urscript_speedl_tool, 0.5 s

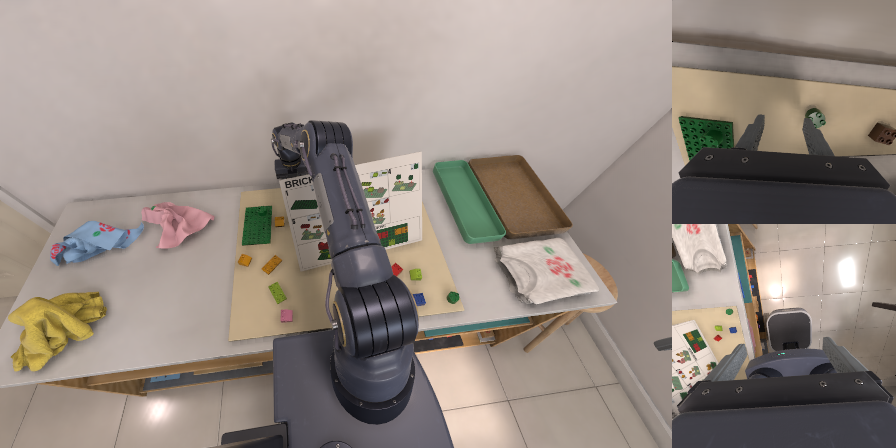R 397 347 13, 0 100 0, 14 0 -99, 110. L -146 766 695, 0 100 0, 99 0 14, 55. Base. Head 82 55. Camera 832, 0 82 57, 100 0 0

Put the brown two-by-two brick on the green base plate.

speedl(in_tool([0.000, 0.000, 0.000, 0.00, 0.00, 0.00]), a=5) # right
rq_move(0) # right
speedl(in_tool([0.002, 0.133, -0.002, 0.00, 0.00, 0.11]), a=5) # left
rq_move(128) # left
set_base([0.000, 0.000, 0.000])
set_head([0.00, 0.00])
